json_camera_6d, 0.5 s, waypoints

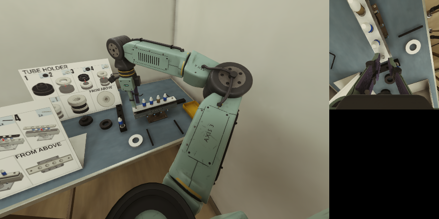R -153 -37 553, 0 73 68, -1 68 -73, 20. Base. Head -16 43. Camera 493, 0 -73 -68
{"arm": {"position": [-0.153, -0.037, 0.553], "rotation": [1.000, 0.004, -0.010, -0.010, 0.679, -0.734], "gripper": 0.020}, "base": [0.000, 0.000, 0.000], "head": [-0.281, 0.749]}

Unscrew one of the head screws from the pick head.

{"arm": {"position": [-0.152, -0.017, 0.574], "rotation": [1.000, 0.005, -0.009, -0.010, 0.680, -0.733], "gripper": 0.020}, "base": [0.000, 0.000, 0.000], "head": [-0.281, 0.749]}
